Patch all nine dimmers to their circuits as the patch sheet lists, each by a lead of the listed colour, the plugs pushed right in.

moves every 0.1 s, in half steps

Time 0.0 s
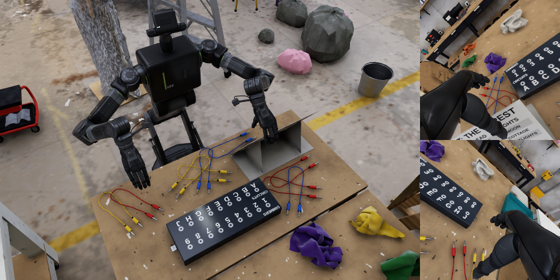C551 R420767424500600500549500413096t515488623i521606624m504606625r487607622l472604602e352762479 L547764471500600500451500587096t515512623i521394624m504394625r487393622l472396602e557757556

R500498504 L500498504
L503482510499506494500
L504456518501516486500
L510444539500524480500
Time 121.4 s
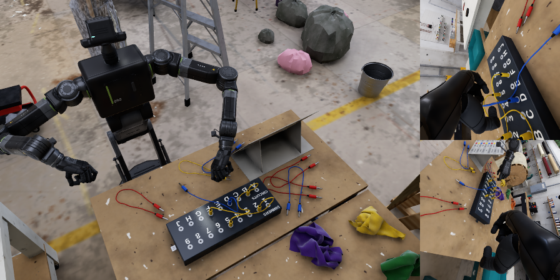C551 R368758407510591459597500523017t517525606i517569607m506543574r490540566l479539560e277741452 L507791435535586463573500568017t517476607i517431608m506457574r490459566l478461559e512744544

L528450573518500518500
L519472550
L508488521505502506500
hold
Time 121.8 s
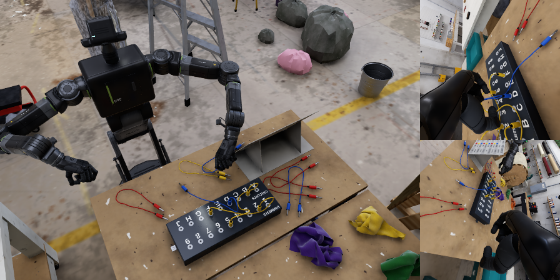C551 R368758408510591459597500523017t517525606i517569607m506543574r490540566l479539560e277741452 L510787444529590469573500568017t517476607i517431608m506457574r490459566l478461559e513741550

hold
hold
B503501500
B513505500
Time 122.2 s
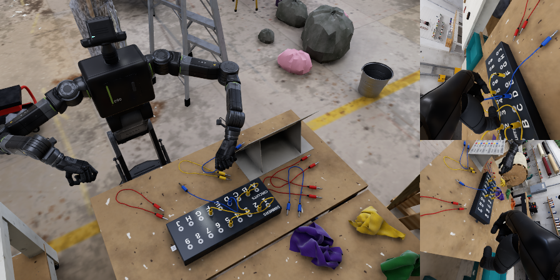C551 R369758407510591459597500523017t517525606i517569607m506543574r490540566l479539560e277741452 L510787443529590469573500568017t517476607i517431608m506457574r490459566l478461559e514741550

B526511499
B539515499
L513508491 B548519499
B552520499
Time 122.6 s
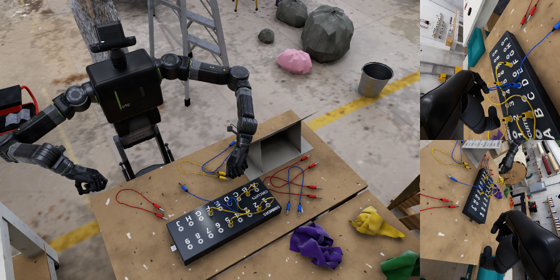C551 R383759395510591459597500523017t517525606i517569607m506543574r490540566l479539560e290741442 L524787431529590469574500568017t517476607i517431608m506457574r490459566l478461559e525741539

B552521498
B548519498
L495494507500500500500 B538515499
B527510499
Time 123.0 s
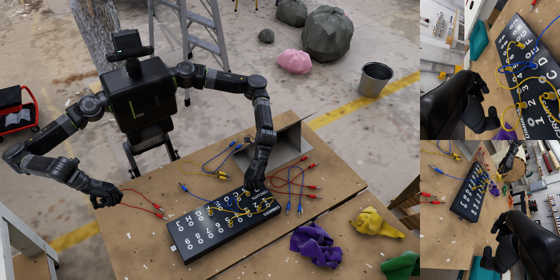C551 R399759382509591459597500522017t517525606i517569607m506543574r490540566l479539560e305740429 L540788417528591469574500568017t517476607i517431608m506457574r490459566l478461559e542741525

B513505500
hold
hold
hold
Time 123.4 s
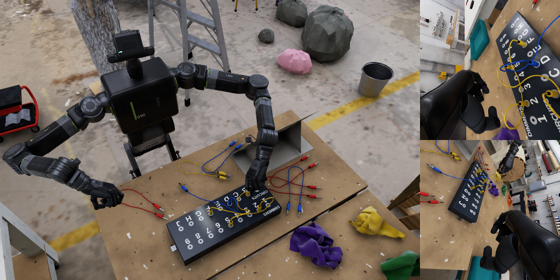C551 R398758382510590459598500522017t517525606i517569607m506543574r490540566l479539560e307740427 L540786417529590468574500568017t517476607i517431608m506457574r490459566l478461559e545741523

hold
hold
hold
hold
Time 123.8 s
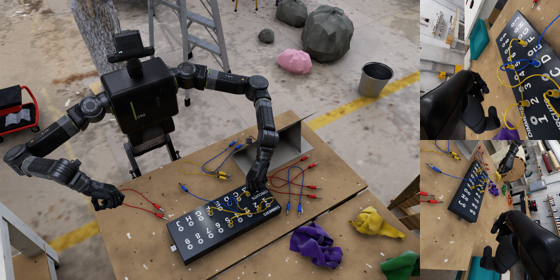C551 R399759381509591459597500522017t517525606i517569607m506543574r490540566l479539560e308741426 L541787416528591469574500568017t517476607i517431608m506457574r490459566l478461559e545741522

hold
hold
hold
R520514522502488502500
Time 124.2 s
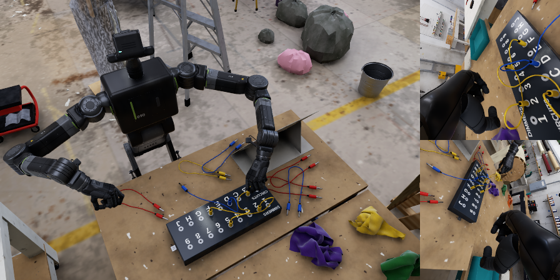C551 R399758381510591459597500523017t517525606i517569607m506543574r490540566l479539560e308741426 L541787416528591469574500568017t517476607i517431608m506457574r490459566l478461559e545741522

R543532544506474501500
R561544562513466505500
R568548569517466506500
R570550575519468510500
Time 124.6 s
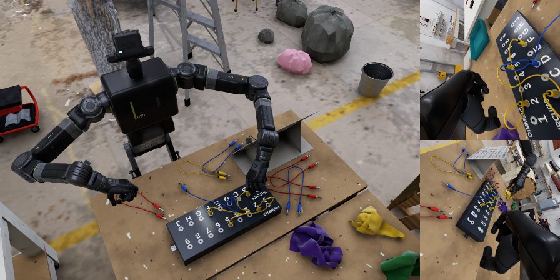C551 R411768394514594470590500544017t517525606i517569607m506543574r490540566l479539560e315746421 L541787416528591469574500568017t517476607i517431608m506457574r490459566l478461559e545741522

R570552575523472512500
R572552573526476515500
R572554573528480517500
R570552573528484519500
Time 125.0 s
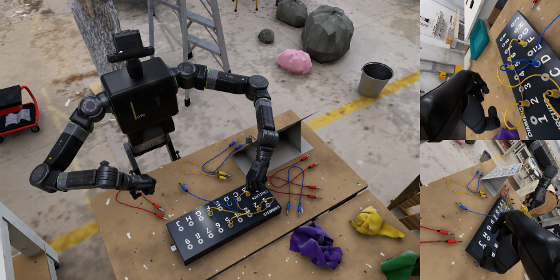C551 R426780409507599490581500558017t517525606i517569607m506543574r490540566l479539560e331755413 L541787416528591469574500568017t517476607i517431608m506457574r490459566l478461559e545741522

R570552575528486521500e594530472
R570552573528488521500
R572554575529490523500
R570552573528492521500
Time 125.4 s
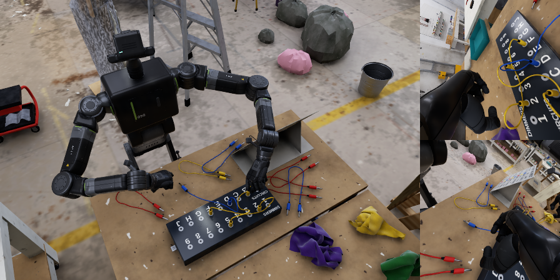C551 R440791425491599510576501565017t517525606i517569607m506543574r490540566l479539560e351761409 L541787416528591469574500568017t517476607i517431608m506457574r490459566l478461559e545741522

R570554571526494521500
R568558569524496520500
R565566567522498520500
R557574560520498518500
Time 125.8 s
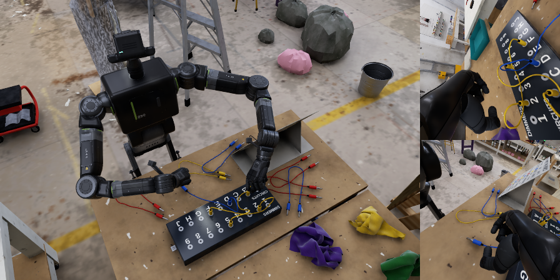C551 R453803439476593527574500567017t517525606i517569607m506543574r490540566l479539560e371769411 L541787416528591469574500568017t517476607i517431608m506457574r490459566l478461559e545741523

R548584551520498516500
R532596535518500514500
R518606522513500513500e540536534
R505610510
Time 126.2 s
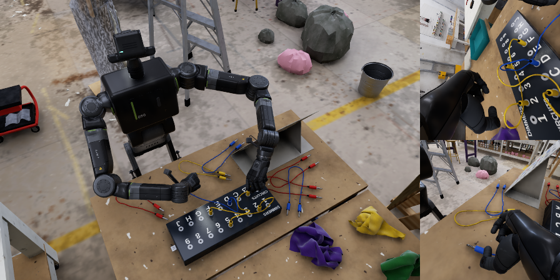C551 R459823446466586537574501568017t517525606i517569607m506543574r490540566l479539560e383778418 L541787416528591469574500568017t517476607i517431608m506457574r490459566l478461559e545741522

R500598504502500500500
R496564500
hold
R498500500
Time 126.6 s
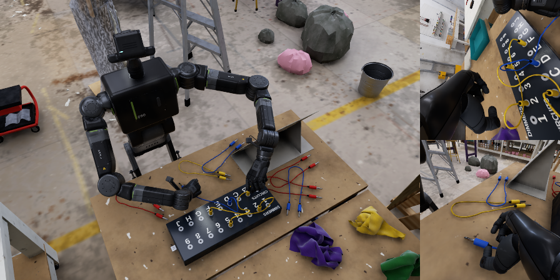C551 R459834446466586537574500568017t517525606i517569607m506543574r490540566l479539560e385782422 L541787416528591469574500568017t517476607i517431608m506457574r490459566l478461559e545741522

hold
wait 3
R496498498
hold
hold
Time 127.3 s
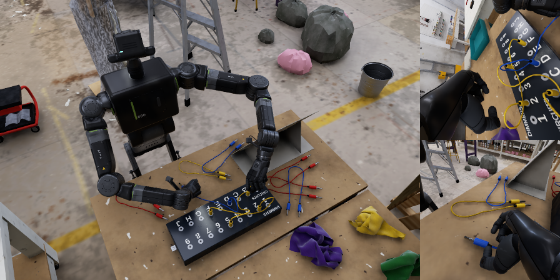C551 R459834446466587537574500567017t517525606i517569607m506543574r490540566l479539560e384782422 L541787416528591469574500568017t517476607i517431608m506457574r490459566l478461559e545741522

hold
R491516509
R488534517500498500500
R488540517
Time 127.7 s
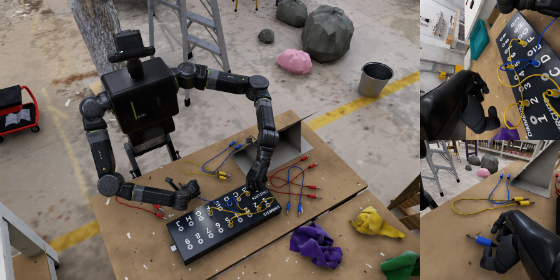C551 R458839448466587537573500568017t517525606i517569607m506543574r490540566l479539560e384784423 L541787416528591469574500568017t517476607i517431608m506457574r490459566l478461559e545741522

R495532509
R496520500
hold
hold
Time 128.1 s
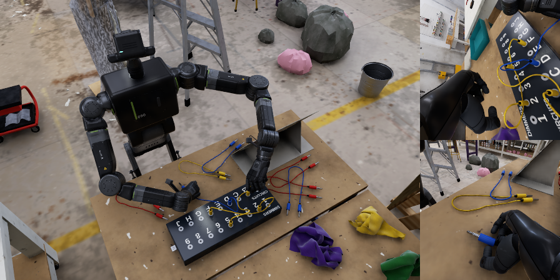C551 R458842448466587537573500568017t517525606i517569607m506543574r490540566l479539560e384785425 L541787416528591469574500568017t517476607i517431608m506457574r490459566l478461559e545741522

hold
Rt500501500i500499500
Rt501505500i501495500
hold
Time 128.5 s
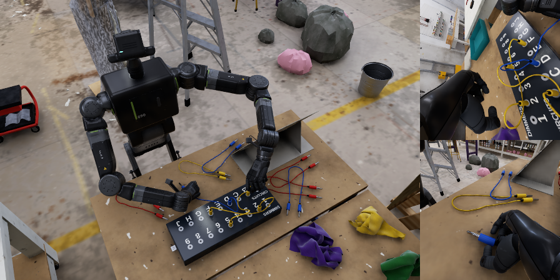C551 R458842448466587537573500568013t517527606i518566608m506543574r490540566l479539560e384785425 L541787416528591469574500568017t517476607i517431608m506457574r490459566l478461559e545741522

Ri500495500
Rt500502500i500495500
Ri500495500
Rt500502500i501495500
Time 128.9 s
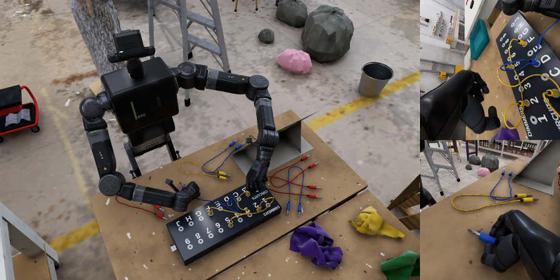C551 R458842448466587537573500568007t518530607i518561608m506543574r490540566l479539560e384785425 L541787416528591469574500568017t517476607i517431608m506457574r490459566l478461559e545741522

Rt500503500i501495500
Rt500500499i500497500
Rt501505497i501495497m500500499r500500499l500500499
Rt501512494i502489493m500500497r500500497l500500498
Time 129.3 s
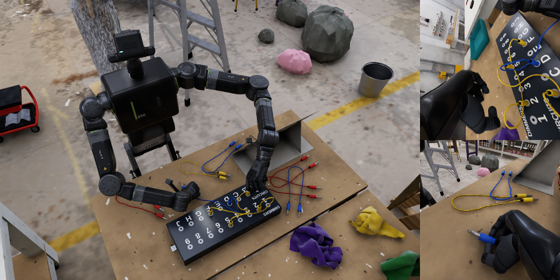C551 R458842448466587537573500568004t518532606i519558608m506543574r490540565l479539559e384785425 L541787416528591469574500568017t517476607i517431608m506457574r490459566l478461559e545741522

Rt502518491i504484490l500500497
Rt502517491m500500497r500500497
R498498502i504484490m500500497r500500497l501501497
Rt502517491i504483490m500500497r500500497
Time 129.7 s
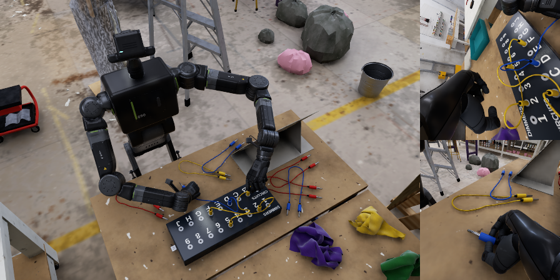C551 R458842448466587537573500568002t518534606i518558608m506544570r490540561l479540555e384785425 L541787416528591469574500568017t517476607i517431608m506457574r490459566l478461559e545741522

Rm500500497r500500497l501501498
Rt502517491m500500497r500500497l500500498
R498498502
Ri504482489m500500497r500501498l500500498
hold
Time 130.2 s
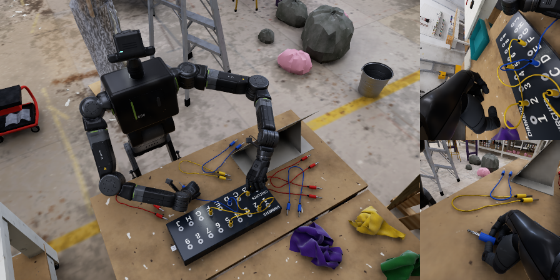C551 R458842449466587537573500568002t518534606i518558608m506544566r490540558l479540553e384785425 L541787416528591469574500568017t517476607i517431608m506457574r490459566l478461559e545741522

hold
R498474502496500498500t502518490m500501498r499501499l500501499
R498446502491502495500
R498416500483504488500e462470466
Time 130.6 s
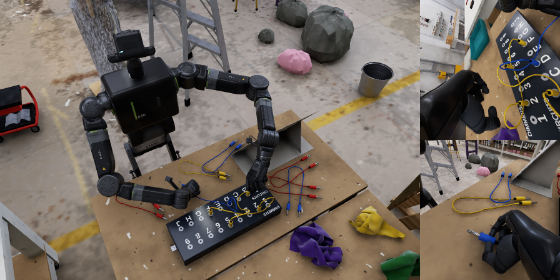C551 R458838449467588534574501568003t518534606i518558608m506544563r490542557l479541551e382784423 L541787416528591469574500568017t517476607i517431608m506457574r490459566l478461559e545741522

R496402500476506482500r500501499l500501499e458462460
R498392496472506479500
R501394492472506479500
R508396479469506477500
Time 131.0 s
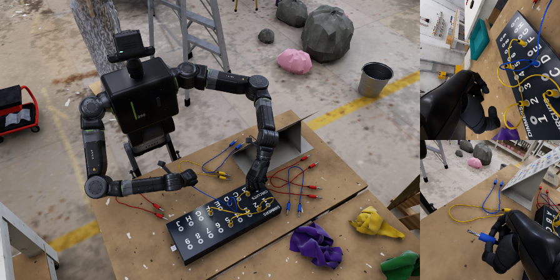C551 R459818447481597518577503564003t518534606i518558608m506545563r490542556l478542551e374776415 L541787416528591469574500568017t517476607i517431608m506457574r490459566l478461559e545741522

R515402466470506479500
R525416447470506479500
R531432430470506479500
R536448418469504477500
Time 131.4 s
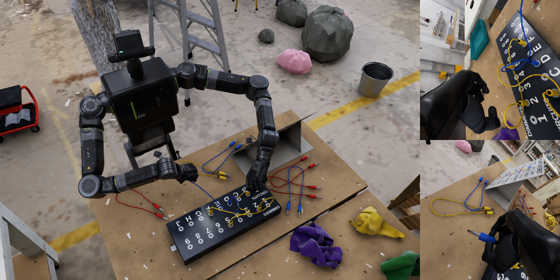C551 R464801436496600497580505560003t518534606i518558608m506545563r490542556l478542551e373767410 L541787416528591469574500568017t517476607i517431608m506457574r490459566l478461559e545741522

R537460412470504479500
R541470409469506477500
R542478407469506477500
R542484407469506477500e506486495
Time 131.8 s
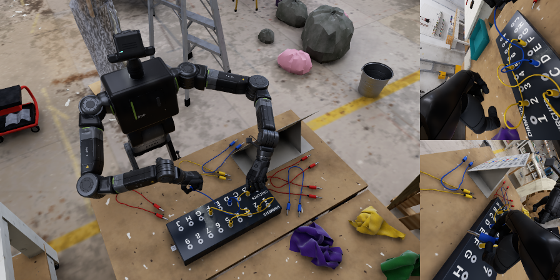C551 R473795417511596476583505556003t518534606i518558608m506545563r490542556l478542551e374763409 L541787416528591469574500568017t517476607i517431608m506457574r490459566l478461559e545741522

R542488405467506477500e506488495
R540494407467506477500
R540500407469506477500
R540508407469506477500
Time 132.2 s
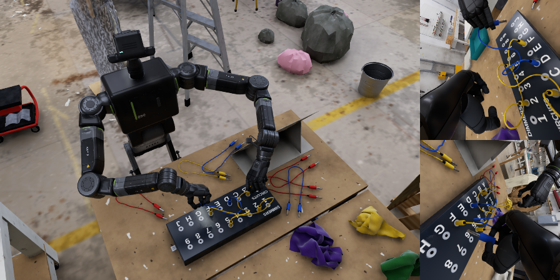C551 R483793397523586456586503552003t518534606i518558608m506545563r490542556l478542551e376762408 L541787416528591469574500568017t517476607i517431608m506457574r490459566l478461559e545741523

R541522409467506477500
R534546422469506477500
R526568439472506479500
R514580464480504486500
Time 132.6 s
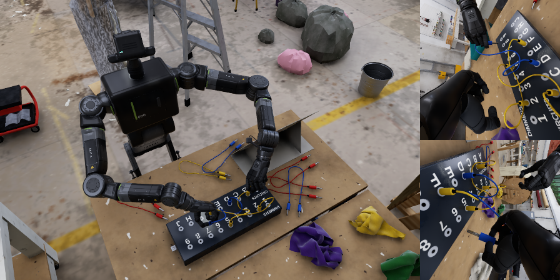C551 R491800380533572438588501547003t518534606i518558608m506545563r490543556l478542551e379768411 L541787416528591469574500568017t517476607i517431608m506457574r490459566l478461559e545741523

R506574483
R500546496
R498518500
hold
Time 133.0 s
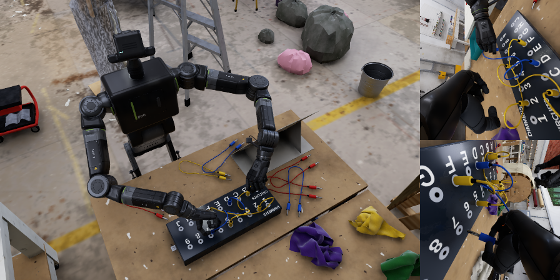C551 R492811377534568435588500547003t518534606i518558608m506545563r490543556l478542551e380772414 L541787416528591469574500568017t517476607i517431608m506457574r490459566l478461559e545741523

hold
hold
R496508502496500500500
R496518502492500501500
R498520502
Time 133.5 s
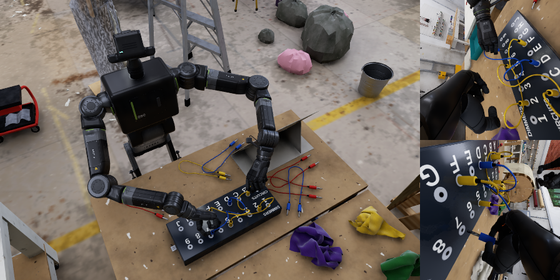C551 R492813377534567434588502547003t518534606i518558608m506545563r490543556l478542551e380773415 L541787416528591469574500568017t517476607i517431608m506457574r490459566l478461559e545741523

R498514500
R496510500
R496510500
R496506502
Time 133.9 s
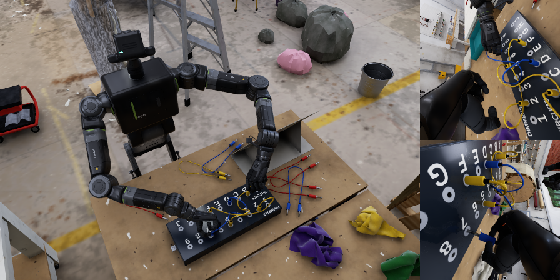C551 R492816377534566433588502547003t518534606i518558608m506545563r490543556l478542551e380775415 L541787416528591469574500568017t517476607i517431608m506457574r490459566l478461559e545741523

R496506504
R495502507
R493500509
R493500509
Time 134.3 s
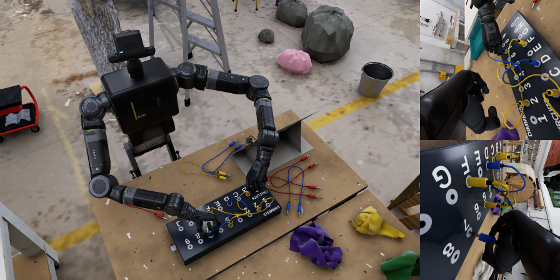C551 R492816378534566433588502547003t517534606i518558609m506545563r490542556l478542551e380775416 L541787416528591469574500568017t517476607i517431608m506457574r490459566l478461559e545741523

hold
hold
hold
R491508507502500500500
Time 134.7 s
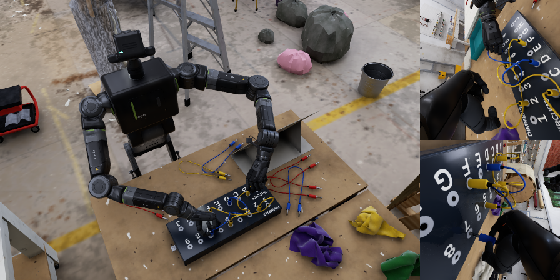C551 R492817379534566433588502547003t517534606i518558609m506545563r490543556l478542551e379776416 L541787416528591469574500568017t517476607i517431608m506457574r490459566l478461559e545741523

R487518513504500500500
R487530511506500499500
R490542505506500501500
R494542501
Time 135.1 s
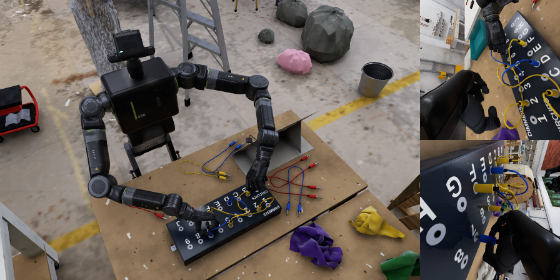C551 R490820380535567435588499547003t516534606i518558609m506545563r490543556l478542551e378777417 L541787416528591469574500568017t517476607i517431608m506457574r490459566l478461559e545741522

R494544501
R496536500
R494524501
R494524501502500504500
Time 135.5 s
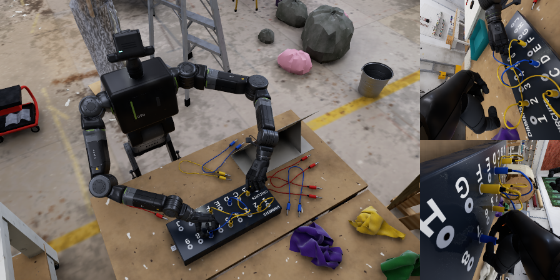C551 R490823380535567435588499547003t516534606i518558609m506545563r490543556l478542551e379778418 L541787416528591469574500567017t517476607i517431608m506457574r490459566l478461559e545741522

hold
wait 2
R496514500t504516492i504483489m500500501r500500501l500500501
R496504500t503507497i502494494m500499505r500500503l501499503
R498500500t502496501i500506498m500500506r500498508l501498506
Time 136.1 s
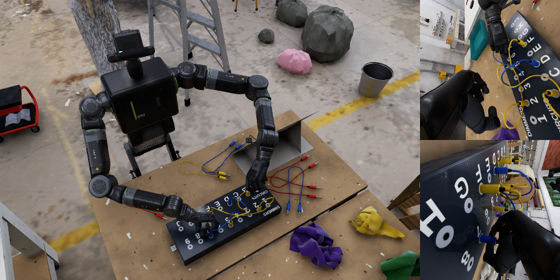C551 R490823380535568435588500547003t516534606i518559609m506544564r490542557l478542552e379778417 L541787416528591469574500568017t517476607i517431608m506457574r490459566l478461559e545741522

R496492504t501491501i499510499m500498508r500499506l501498507
R490468519t501492500i498511500m500500507r500499504
R483444532502500500500t500494500i499506500m500500506r500500504l500499503
R481430534513502505500t500498500m500501503r500500504
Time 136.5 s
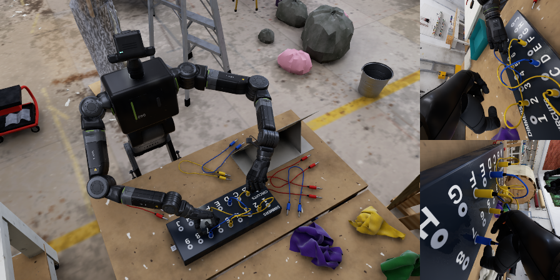C551 R489818384534569436588500547016t517525606i517570607m506543574r490541564l479539559e376778417 L541787416528591469574500568017t517476607i517431608m506457574r490459566l478461559e545741523

R483432528523504512500i500499500m500500501r500500503
R488432521532506517500
R488438517534510519500
R486440518536512516500
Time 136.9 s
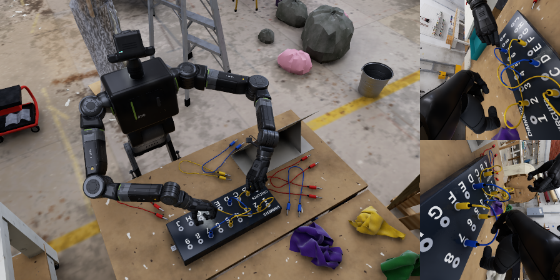C551 R486806389524583449590500543017t517525606i517569607m506543575r490541566l479539559e377770412 L541787416528591469574500568017t517476607i517431608m506457574r490459566l478461559e545741523

R480440518536514514500
R474444517534516515500
R468446518534518513500
R462452518533520511500
